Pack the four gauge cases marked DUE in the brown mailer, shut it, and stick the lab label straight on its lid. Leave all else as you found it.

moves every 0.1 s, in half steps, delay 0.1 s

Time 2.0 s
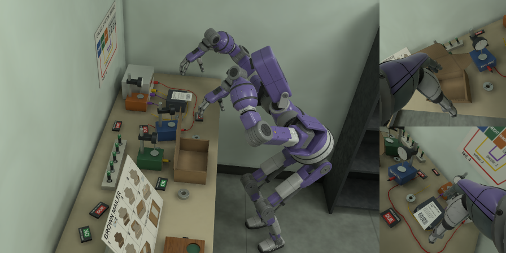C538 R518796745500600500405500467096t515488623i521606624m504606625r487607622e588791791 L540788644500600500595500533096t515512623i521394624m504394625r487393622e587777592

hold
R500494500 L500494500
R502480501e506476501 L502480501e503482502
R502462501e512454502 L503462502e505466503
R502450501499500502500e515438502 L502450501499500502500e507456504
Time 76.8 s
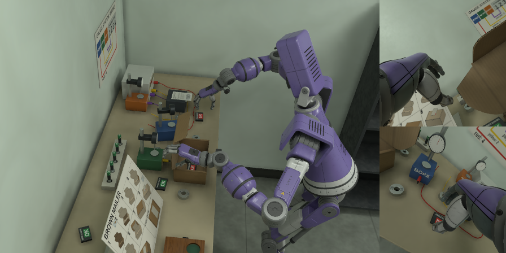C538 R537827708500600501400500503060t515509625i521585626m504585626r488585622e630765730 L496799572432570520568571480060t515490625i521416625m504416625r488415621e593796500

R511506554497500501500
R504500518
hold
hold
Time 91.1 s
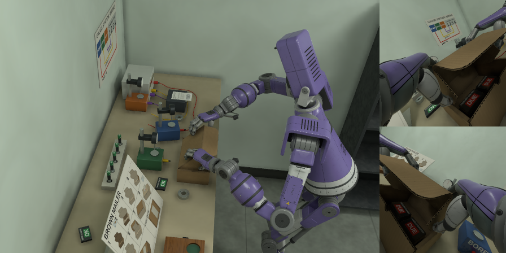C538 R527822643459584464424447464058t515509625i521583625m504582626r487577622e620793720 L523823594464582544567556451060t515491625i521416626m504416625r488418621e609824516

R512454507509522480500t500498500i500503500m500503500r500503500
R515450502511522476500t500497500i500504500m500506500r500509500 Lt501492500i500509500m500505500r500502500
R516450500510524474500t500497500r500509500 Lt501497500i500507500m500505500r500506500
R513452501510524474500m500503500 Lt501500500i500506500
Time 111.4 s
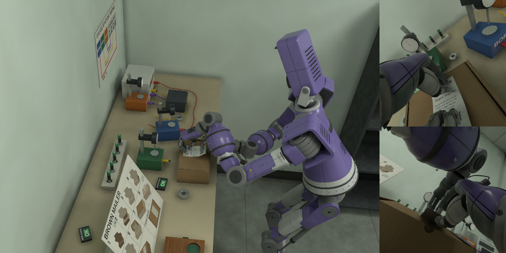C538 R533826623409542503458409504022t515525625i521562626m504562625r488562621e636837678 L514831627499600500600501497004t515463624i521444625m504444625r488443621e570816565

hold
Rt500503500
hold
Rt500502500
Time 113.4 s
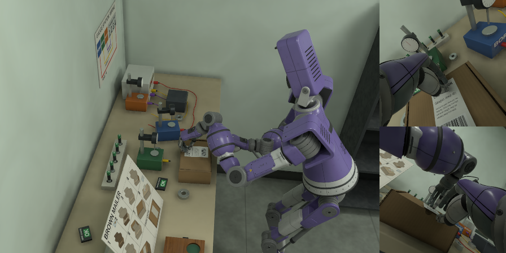C538 R553830623418557503443418502016t515531624i521562626m504562625r487563621e649838682 L514831627499600500600501497003t516462624i521444625m504444625r488443621e570816565

L500510500
hold
L500512500499500497500
Lt499500499
Lt499501500
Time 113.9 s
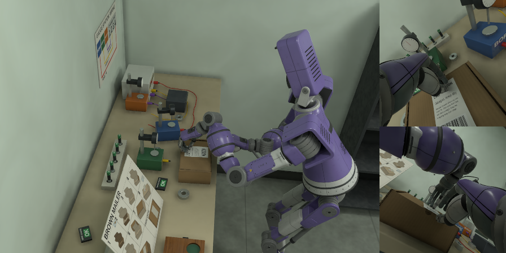C538 R553830623418557503443418502016t515531624i521562626m504562625r487563621e649838682 L514831627499600500600501497002t516461624i521444625m504444625r488443621e570816565

Li500496501
hold
Lt500501501i500496502
R500504500 Lm499499501
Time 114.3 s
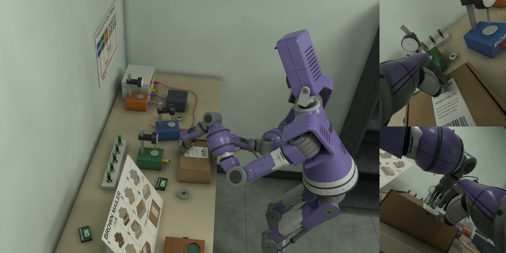C538 R553830623418557503443418502016t515531624i521562626m504562625r487563621e649838682 L514831627499600500600501497002t515461624i521444625m504444625r488443621e570816565

R505520503500498500500 Lt500502501i500495502
R510536503500496500500
R502546501 Lm500499500
R490546497 Lt501502500
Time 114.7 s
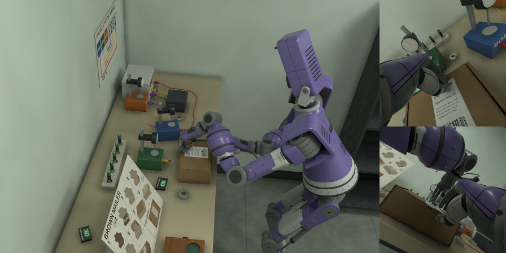C538 R554834623418557501443418501016t515531624i521563626m504562625r487563621e651837683 L514831627499600501600501497002t515462624i521445625m503444625r488443621e570816565

R483542497
R482534499e488500498 Lt501502500i500494501m501500500
R484526500 Lt500502500
R487518499
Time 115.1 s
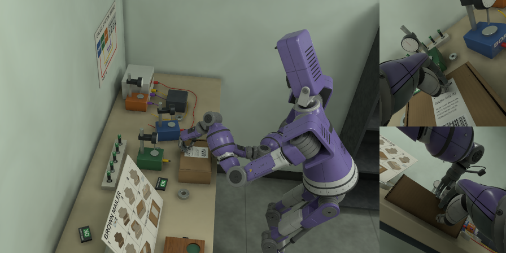C538 R551843622418557501443418501016t515531624i521563626m504562625r487563621e651838682 L514831627499600501600501497004t515463624i521444625m504443625r488443621e570816565

R493510501 Li501494502
Lt500501500i501496501
Lt500495499i500501500m500501500
Lt501490497i500504499m500502499
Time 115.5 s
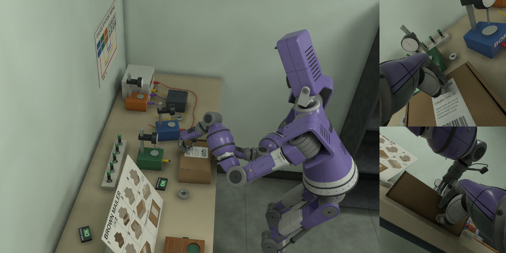C538 R550844622418557501443418501016t515531624i521563626m504562625r487563621e650838682 L514831627499600500600501497004t515463624i521444625m504444625r488443621e570816565

L503512499t501489496i500505498
L513510498t499504502i500499501m499499501
L523510497497498496500t499506502i500498501
L496500500500500500500i500498501
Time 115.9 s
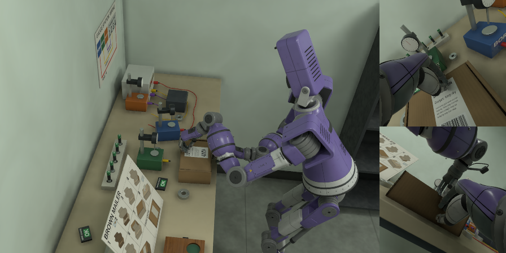C538 R550845622418557501443418501016t515531624i521563626m504562625r487563621e650838682 L515831627499600501600501497000t515459623i521444625m504445625r488443621e570816565

L486502501
hold
hold
Lm501499500
L503502499
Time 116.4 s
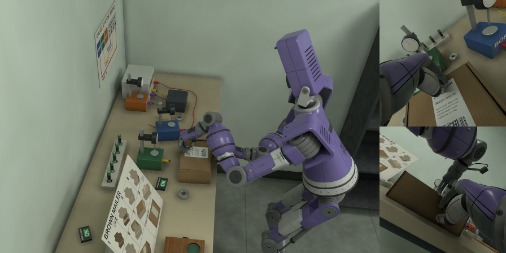C538 R550844623418557501443418501016t515531624i521563626m504562625r487563621e650838682 L514831627499600501600501497003t515462624i521444625m504444625r488443621e570816565

L510504499m501499500
L519506499498498499500m500499500
L524508498m499500500
L526508499499498497500
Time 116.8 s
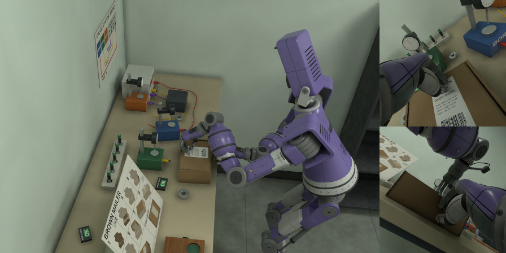C538 R550844622418557501443418501016t515531624i521563626m504562625r487563621e650838682 L516831627499600500600501498004t515462624i521443626m505443625r488443621e570817565

L529508498
L531508499
L532510500
L535508499497500496500i499502500
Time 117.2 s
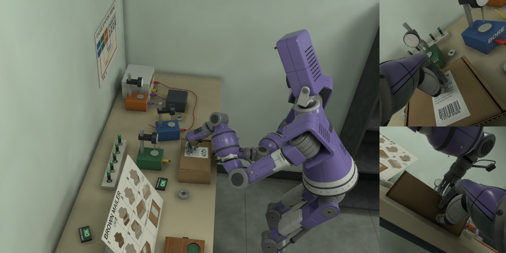C538 R550845622418557501443418501016t515531624i521563626m504562625r487563621e650838682 L522831626499600501600501499004t515462624i521442626m504444625r488443621e572819564

L535508499
L535510499
L537510500
L537508500i500503499
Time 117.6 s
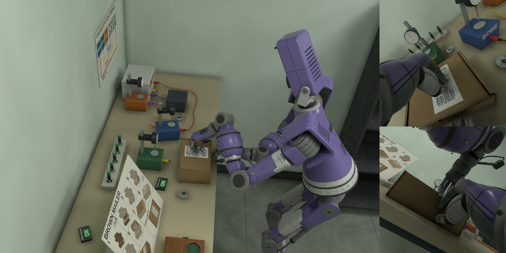C538 R550845622418557501443418501016t515531624i521563626m504562625r487563621e650838682 L528831626499600501600501499004t515462624i520443626m504444625r488443621e574821564

L535508499i501503499
L535508499
L535508499
L532506500
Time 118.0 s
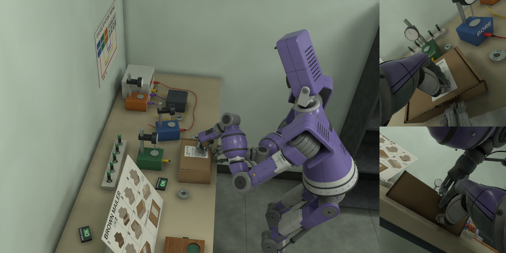C538 R550845622418557501443418501016t515531624i521563626m504562625r487563621e650838682 L535832626500600500600500499003t515462624i521445625m504444625r488443621e577823563

L521506500
hold
Li500500499
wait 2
L502506501i499499501
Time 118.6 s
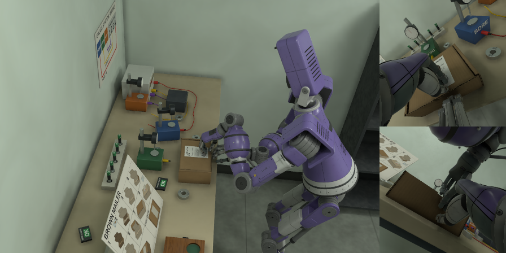C538 R550845622418557501443418501016t515531624i521563626m504562625r487563621e650838682 L539832626500600500600500499002t515462624i521445624m504444625r488443621e578824564

L502508501
Lm501499501
Li500498501
Li500497501
Li501497501
hold
Li501496501
R503498502 L501502503500502500500m499499501e483484486
R515494511 L497484501e435436461
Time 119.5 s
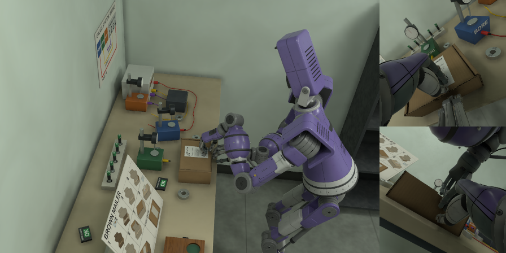C538 R550844622418557501443418501016t515531624i521563626m504562625r487563621e650838682 L539832626500600500600500499003t515462624i521445625m505444625r488443621e578824564

R527488522 L492464489499500502500i500496501m499499501e418410450
R532482534500500496500 L494450462500498504500i499500500e436416441
R530480537499500493500 L500454452501500507500i500502499m500500499e463436440
R517488523 L502474467500500504500e482466462
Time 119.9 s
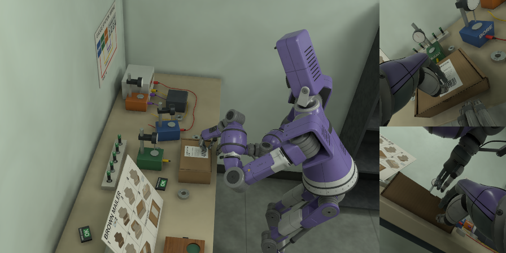C538 R554842627419558501442419501016t515531624i521563626m504562625r487563621e654836687 L538826623497600500600503499005t515462624i521441626m504443626r488443621e565810554

hold
hold
L497500501
R504496509499500497500t500496500i500504500m500504500r500504500 L499494490499500502500t500506500i500495500m500495500r500495500
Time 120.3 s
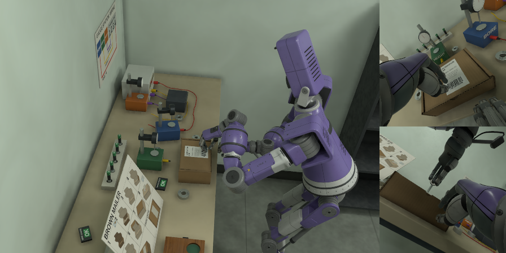C538 R557841630420560501440420501016t515531624i521563626m504562625r487563621e656835690 L538823619495600500600505499004t515462624i521444625m504443625r488443621e563806549

R513488537500500491500t500491500i500509500m500510500r500510500 L502476460500500509500t500511500i500490500m500490500r500490500e497476457
R523478561500500484500t500486500i500514500m500514500r501511500 L504460431501500514500t500516500i500485500m500486500r500485500e500462427
R527470570501500482500t500483500i500517500m500516500r501513501 L506456416500500516500t500517500i500483500m500485500r500483501e509464414
R524474559500500484500t500487500i500513500m500513500r500513500 L504464427499500513500t500518500i500482500m500484500r500487501
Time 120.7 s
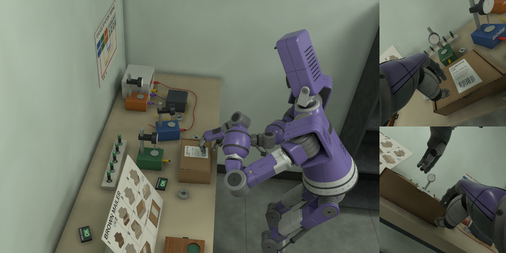C538 R560837639425566501434425501039t515520624i521574626m504574625r488573621e658830697 L538817609488599500599512499029t515475624i521431625m504431625r488430621e563801541

R514484536t500492500 L501480457498500508500t500513500m500487500r500488500
L500496488
R499500502501500498500r500502500 L500502500
Lr500498500
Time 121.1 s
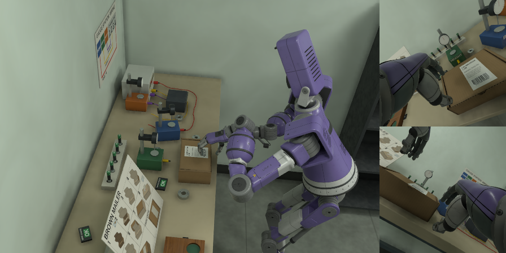C538 R563835645429570501430429501060t515510624i521584626m504584625r487584621e660824705 L538813601483598499598517498059t515490624i521416625m504416625r488416622e565798531

hold
hold
hold
hold
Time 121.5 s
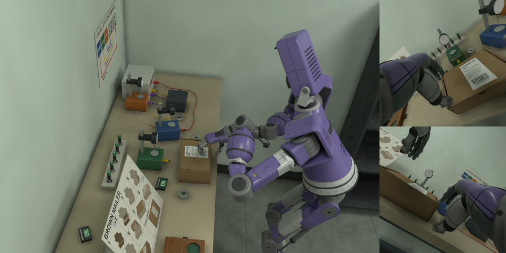C538 R563835645429571501429429501060t515509624i521584626m504584625r487585622e660824705 L538813601483599499598517498060t515491624i521416625m504416625r488415622e565798531

hold
hold
hold
hold
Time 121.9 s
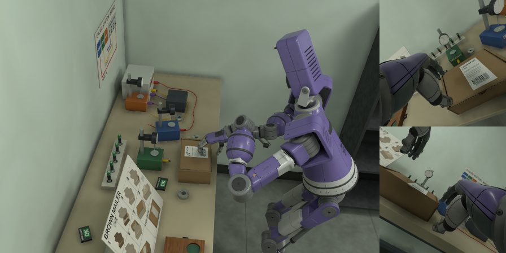C538 R563835645429571501429429501060t515509624i521584626m504584625r487585622e660824705 L538813601483599499599517498060t515491624i521416625m504416625r488415622e565798531

done
